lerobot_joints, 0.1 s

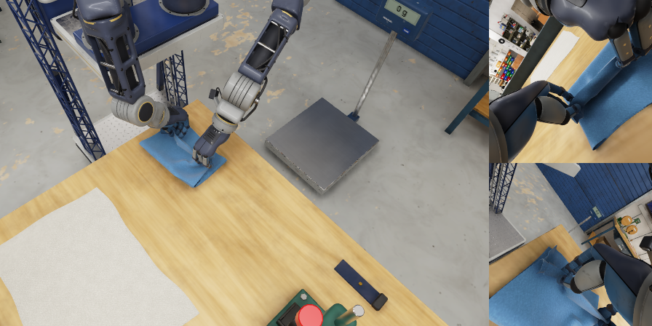R joints 24 43 3 125 52 42 -162, 535 -166 942, 0 0 -100, -5 100 0, 0, tips 13 26 104, 16 40 104, 4 39 105, -11 38 102. L joints 20 81 70 96 -68 34 -23, 665 -162 943, 0 0 -100, -5 100 0, 0, tips 17 -41 101, 17 -56 104, 3 -37 105, -10 -43 102. Torso joints 655. Camera 1094 -492 1757, -36 41 -84, 68 73 6
{"right_j1.pos": 23.6, "right_j2.pos": 42.8, "right_j3.pos": 2.6, "right_j4.pos": 124.8, "right_j5.pos": 51.7, "right_j6.pos": 42.3, "right_j7.pos": -162.3, "right_grip.pos": 0, "right_thumb_x.pos": 12.5, "right_thumb_y.pos": 26.3, "right_thumb_z.pos": 104.2, "right_index_x.pos": 15.6, "right_index_y.pos": 39.7, "right_index_z.pos": 104.3, "right_middle_x.pos": 4.2, "right_middle_y.pos": 38.8, "right_middle_z.pos": 104.7, "right_ring_x.pos": -10.9, "right_ring_y.pos": 38.4, "right_ring_z.pos": 101.8, "left_j1.pos": 19.9, "left_j2.pos": 81.1, "left_j3.pos": 70.4, "left_j4.pos": 96.1, "left_j5.pos": -68.4, "left_j6.pos": 34.2, "left_j7.pos": -23.0, "left_grip.pos": 0, "left_thumb_x.pos": 16.8, "left_thumb_y.pos": -40.8, "left_thumb_z.pos": 100.7, "left_index_x.pos": 17.5, "left_index_y.pos": -55.5, "left_index_z.pos": 104.3, "left_middle_x.pos": 2.9, "left_middle_y.pos": -37.0, "left_middle_z.pos": 105.0, "left_ring_x.pos": -10.3, "left_ring_y.pos": -43.2, "left_ring_z.pos": 102.3, "t1.pos": 655.1}

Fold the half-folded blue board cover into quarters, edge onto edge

{"right_j1.pos": 23.2, "right_j2.pos": 45.1, "right_j3.pos": 4.3, "right_j4.pos": 125.1, "right_j5.pos": 53.8, "right_j6.pos": 39.6, "right_j7.pos": -163.9, "right_grip.pos": 0, "right_thumb_x.pos": 13.7, "right_thumb_y.pos": 41.4, "right_thumb_z.pos": 99.1, "right_index_x.pos": 16.7, "right_index_y.pos": 30.2, "right_index_z.pos": 100.0, "right_middle_x.pos": 4.2, "right_middle_y.pos": 35.4, "right_middle_z.pos": 103.0, "right_ring_x.pos": -10.8, "right_ring_y.pos": 38.6, "right_ring_z.pos": 102.2, "left_j1.pos": 21.5, "left_j2.pos": 82.3, "left_j3.pos": 69.3, "left_j4.pos": 97.2, "left_j5.pos": -69.5, "left_j6.pos": 33.3, "left_j7.pos": -23.6, "left_grip.pos": 0, "left_thumb_x.pos": 14.5, "left_thumb_y.pos": -44.0, "left_thumb_z.pos": 98.5, "left_index_x.pos": 17.5, "left_index_y.pos": -53.6, "left_index_z.pos": 104.0, "left_middle_x.pos": 3.7, "left_middle_y.pos": -33.6, "left_middle_z.pos": 103.2, "left_ring_x.pos": -10.3, "left_ring_y.pos": -43.1, "left_ring_z.pos": 102.3, "t1.pos": 655.1}
